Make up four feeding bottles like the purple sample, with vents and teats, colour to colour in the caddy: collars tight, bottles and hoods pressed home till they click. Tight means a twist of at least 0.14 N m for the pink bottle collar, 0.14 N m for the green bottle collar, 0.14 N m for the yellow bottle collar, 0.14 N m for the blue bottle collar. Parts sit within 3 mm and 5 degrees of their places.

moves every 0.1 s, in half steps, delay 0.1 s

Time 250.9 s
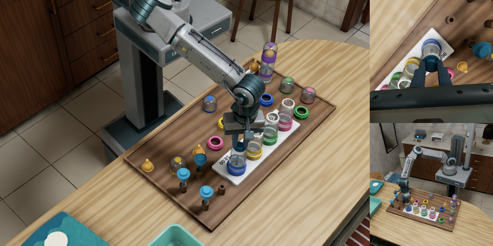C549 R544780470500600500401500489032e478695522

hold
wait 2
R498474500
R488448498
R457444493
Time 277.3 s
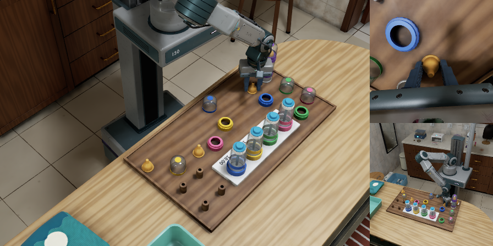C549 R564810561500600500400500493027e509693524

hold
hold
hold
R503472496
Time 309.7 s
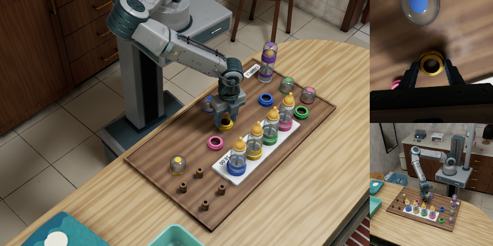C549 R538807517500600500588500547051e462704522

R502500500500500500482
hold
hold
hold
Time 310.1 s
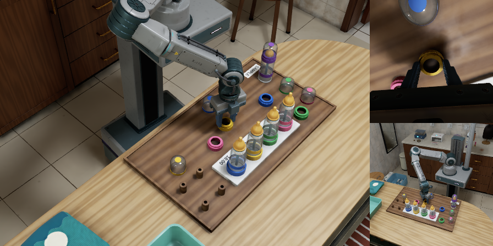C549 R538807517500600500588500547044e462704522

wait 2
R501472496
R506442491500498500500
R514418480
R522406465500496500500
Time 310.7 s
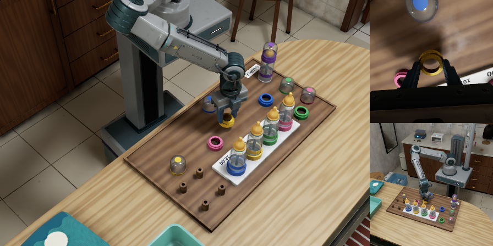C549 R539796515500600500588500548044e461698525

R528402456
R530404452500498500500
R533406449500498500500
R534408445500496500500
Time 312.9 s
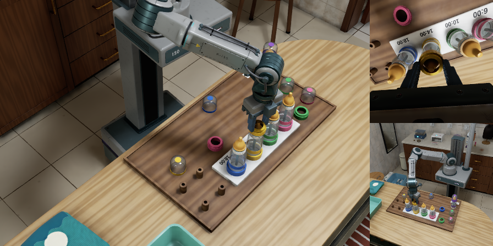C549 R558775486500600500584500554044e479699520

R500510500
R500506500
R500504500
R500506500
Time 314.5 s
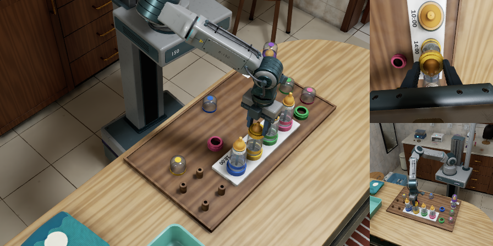C549 R558778486500600500563500422044e484691523

R500524498500616500500e524474512
R498522498500616500500e522476512
R498520498500618500500e515486507
R498516498500618500500e508496503
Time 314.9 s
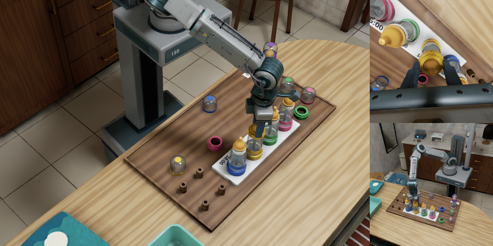C549 R558779486500600500481500402044e489685526

R500512498500618500500e500504498
R500510498500618500500e498504498
R500506498500616500500e502498500
R500506498500616500500e500500500
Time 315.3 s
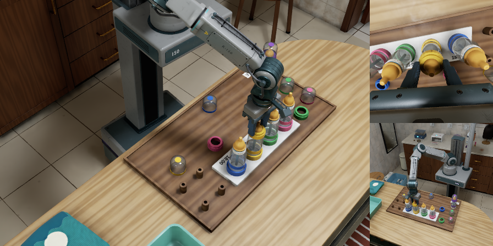C549 R558779486500600500412500452044e489684527

R498506498500618500500e500502500
R498506498500618500500e500502500
R498506498500616500500e498502498
R498506500500616500500e500498500
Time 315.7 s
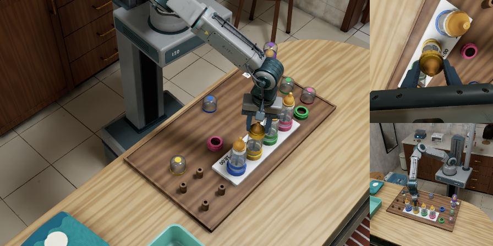C549 R558779486500600500407500536044e489684526

R498504500500616500500e498502500
R500504500500614500500
R500504498500606500500
R500500498498584500500
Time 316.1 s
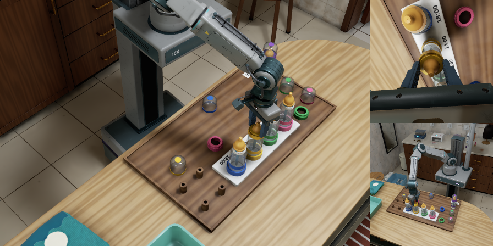C549 R558779486500600500466500594044e491682528

R498498498498560500511
R498498498500532500500
R500498500500512500500
hold
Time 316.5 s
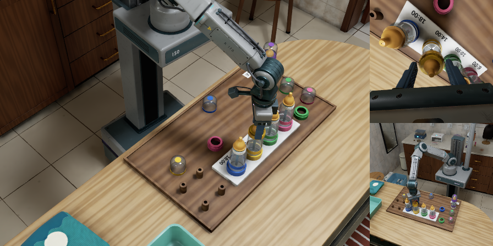C549 R558779486500600501503499600055e493680529

R500500500498492500500
R500500500500462500500
R500498500500426500500
R500498500500404500500
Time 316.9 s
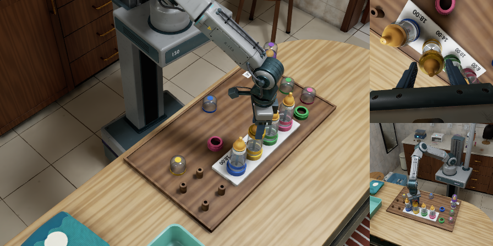C549 R558779486500600500484500599055e491682528

R500500500500392500500
R500502502500388500500
R500502500500388500500
R500500502500388502500
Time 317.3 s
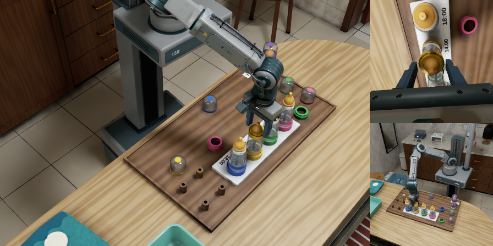C549 R558778486500600500417500556055e485688525

R500500502500388502500
R500500500500388500500
R500502500502388500500
R500502500502386500500
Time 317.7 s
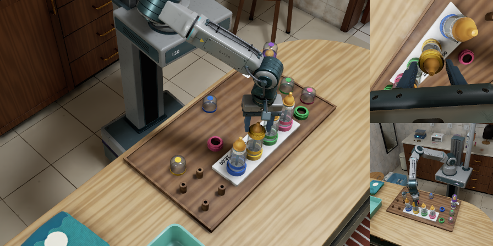C549 R558778486500600500403500476055e482694522

R502500500500386500500
R500500500500388500500
R500502502500388500500
R500502500500388500500
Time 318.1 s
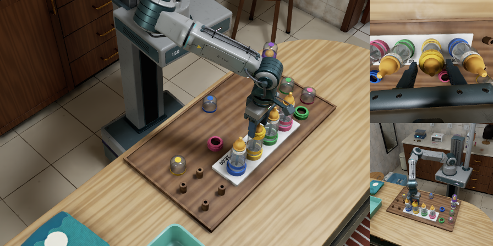C549 R558778486500600500454500411055e479700520

R500500500500388500500e496508497
R500498500500388500500e500498500
R500500502500386500500
R500502500500386500500e500496502
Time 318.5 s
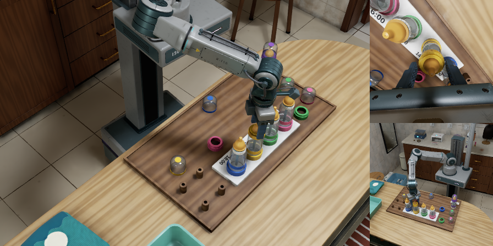C549 R558778486500600500536500407055e478702519

R500500500500388500500
R502498500498388500500e502498500
R500500500500390500500e500496502
R500500500500400500500
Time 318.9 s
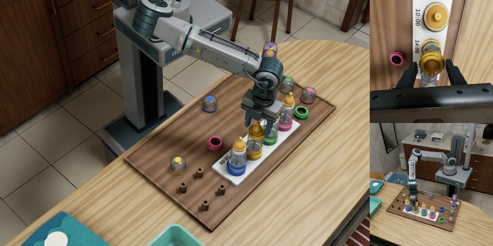C549 R558778486500600500594500465055e479701520

R500500500500416500500
R500500500500438500500
R500500500500460500478e500494502
R500500500500482500500
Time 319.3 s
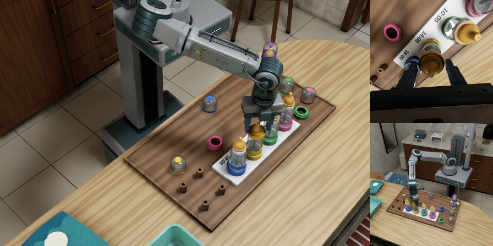C549 R558778486500600500598500520052e478702519

hold
hold
hold
hold
R500504500500536500500
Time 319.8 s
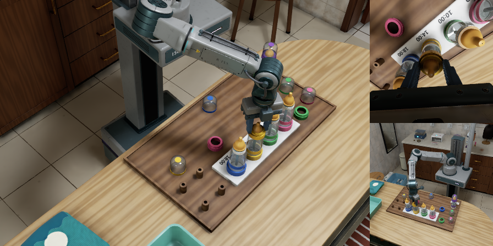C549 R558778486500600500597500525044e479702519

R500510500500574500500
R500514500500598500500
R498520500500608500500
R498524500500612500500
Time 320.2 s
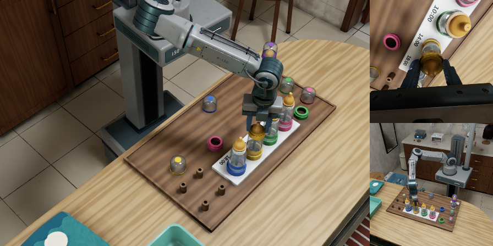C549 R558779486500600500595500470044e480698520

R498526500500612500500
R498526500502612500500
R498524500502614500500
R498522500502614500500e521476510
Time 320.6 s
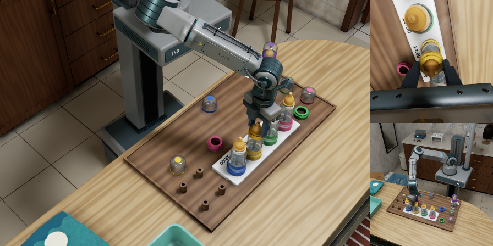C549 R559779486501600500542499409044e483693522

R496520499502612500500
R496518499500612502500
R496514499500614502500
R496514499502614500500
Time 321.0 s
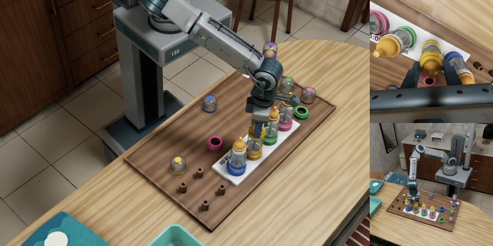C549 R559779486501600499461500408044e487686525

R498514500502612500500e511494504
R498514502502612500500e502504498
R498514502502614500500e502504498
R498514502502614500500e499506496
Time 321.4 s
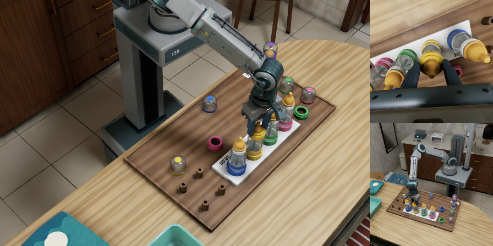C549 R558779486500600500405500467044e489685526

R498514502500610500500e501504496
R498514502500596500500e497508495
R500514502500578500500e500506498
R500514500502562498500
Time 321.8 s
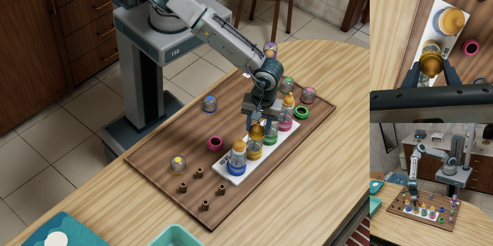C549 R558780486500600499409500541044e489685526

R500514500502552498500e500504498
R500514500500548500500e495510495
R500514500500546500500e498506498
R500514500500548500500e504498501
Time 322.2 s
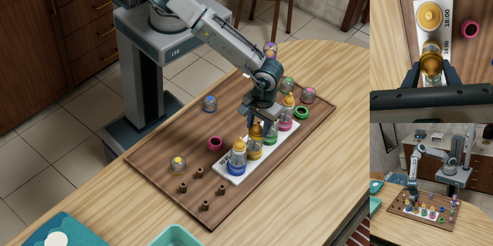C549 R558780486500600500430500572044e489685526

R500514500500546500500e500502498
R502502498500484500500e498502500
hold
hold
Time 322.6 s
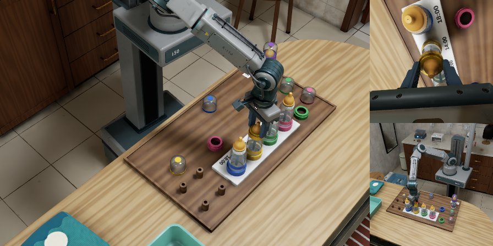C549 R558780486499600500436499576044e489685526

hold
hold
R500500500500500498511
hold
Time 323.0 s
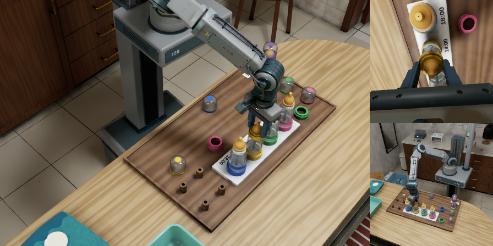C549 R558780486499600501435499576044e489685526

hold
hold
hold
hold
R500472500
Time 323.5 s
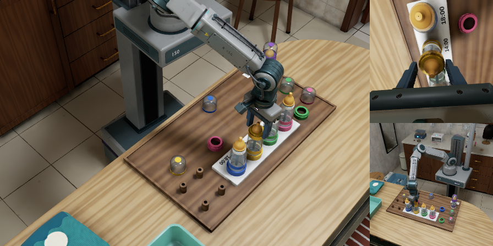C549 R558780486500600501435500576055e489685526

R500442500500498500500
R494418499500490500500
R484410497500482500500
R461424491500472500500
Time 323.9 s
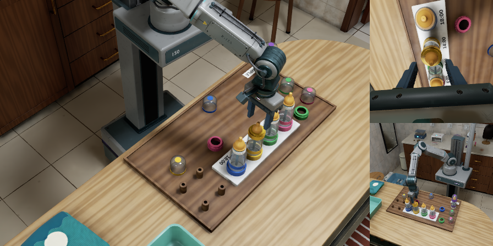C549 R557764485500600500430500571055e486678530

R438452485500468500500
R418488480500466500500
R406514478500468500516
R404534478500470500500
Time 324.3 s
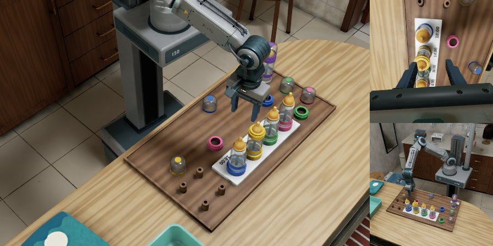C549 R541759481500600500414500552069e473676533

R406546478500472500500
R412554479500474500500
R416558482500476500500
R418564482500476500500
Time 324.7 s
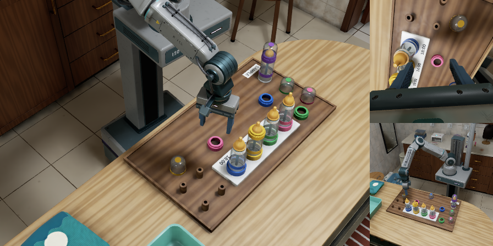C549 R521770476501600500406501533071e459682533

R420568482500476502500
R426572483500476502500
R432574484500474500500
R441572488500472500500
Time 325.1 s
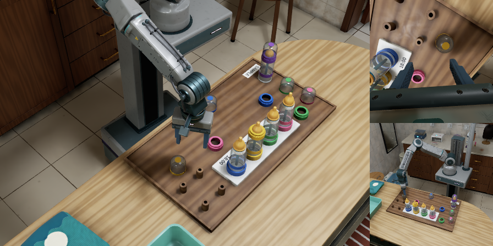C549 R505786473501600500401500515071e450692532

R457566491500472500500
R477548494500478500500
R490530498500486500500
R496512499
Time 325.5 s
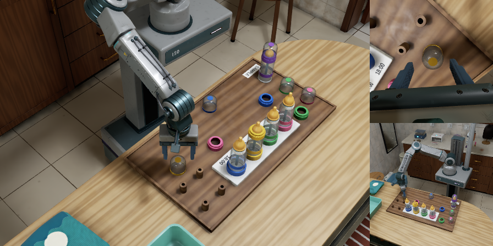C549 R499796471501600501400501498071e446699531

hold
R500500500
hold
R500502500
R500520502
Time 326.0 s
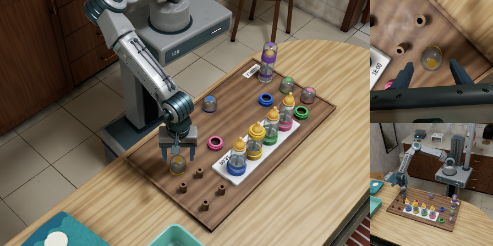C549 R498797471501600500400501498071e446700530

R500540502
R500548502
R500546502498500500486
R500536502
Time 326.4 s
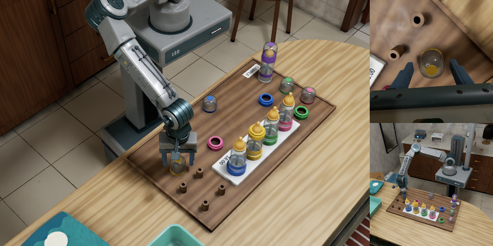C549 R498806471501600500400501498069e446705528

R500524500
R500510498
hold
hold
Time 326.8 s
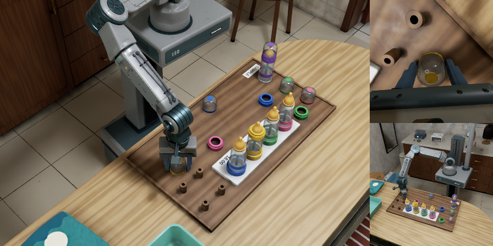C549 R498810471501600500400501498057e446707528

R500500500500500500484
hold
hold
hold
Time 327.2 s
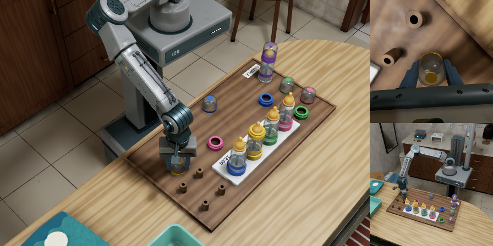C549 R498810471501600500400501498046e446707528

hold
hold
R508474503500486500500
R517446505500472500500
R537424508500464500500
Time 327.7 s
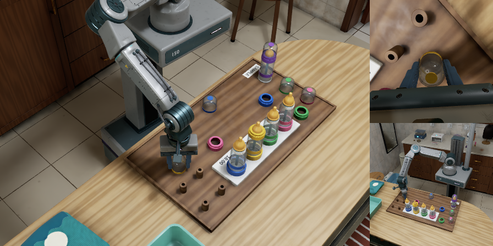C549 R500804472501600500401501488046e446704529

R558418514502462500500
R572418516502462502500
R578422519500466500500
R580426520500468500500
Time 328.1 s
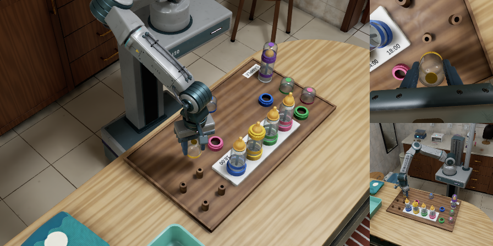C549 R514786475500600500408500461046e452695529

R582428520500470500500
R586432519500470500500
R586432519500470500500
R588434521500468500500
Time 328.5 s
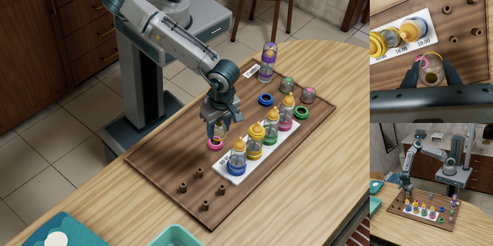C549 R532771480500600500419500441046e462689528

R590438521500466500500
R592442522500462500500
R590450521500456500500
R570482516500454500500
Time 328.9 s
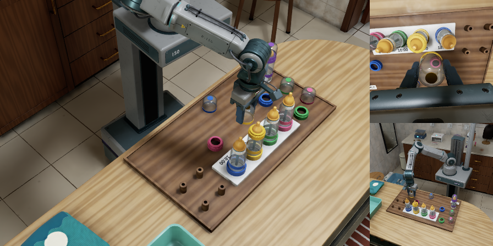C549 R552759485500600500440500420046e475687526

R547520510500456500500
R524558504500472500500
R508576501
R500568502
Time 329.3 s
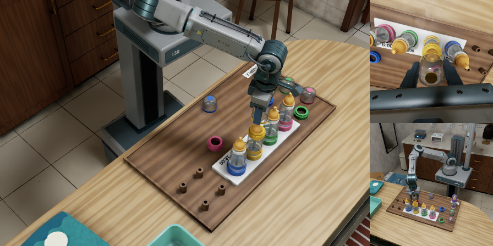C549 R558769486500600500458500409046e480693523

R500546502
R498522500
R500506500
hold
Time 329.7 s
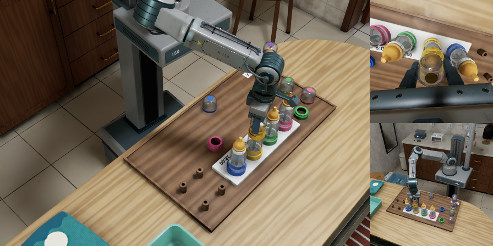C549 R558775486500600500458500409049e480696521

hold
R500500498
R501502496
R500508498
R500514500
